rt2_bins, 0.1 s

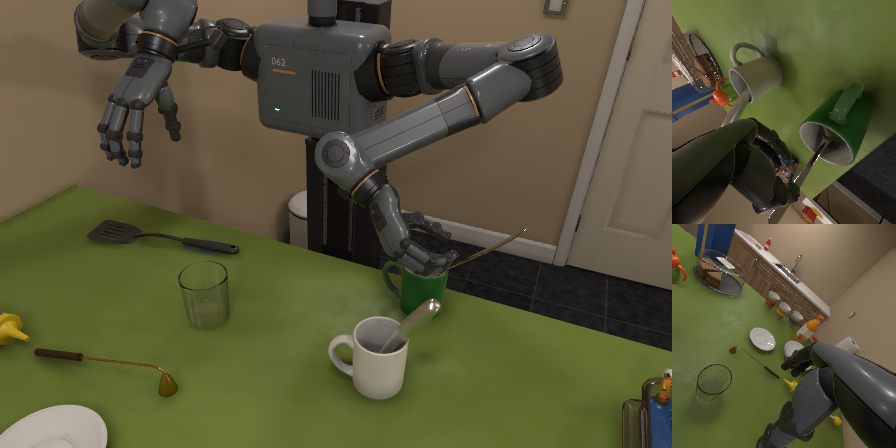R 566 -48 286, 0 -1 -100, 100 1 0, 91, tips 17 -7 123, 28 100 125, 6 101 125, -17 101 121. L 448 410 150, -44 84 -32, -84 -26 49, 31, tips 17 -23 123, 26 -70 124, 6 -71 124, -15 -71 121. Camera 1159 543 628, -78 -35 -53, -42 91 2

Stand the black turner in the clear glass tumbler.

0 122 122 113 126 128 129 66 128 131 128 128 125 128 128 125 128 128 125 128 131 127 139 120 123 128 136 128 128 128 128 128 128 128 128 128 128 128 128
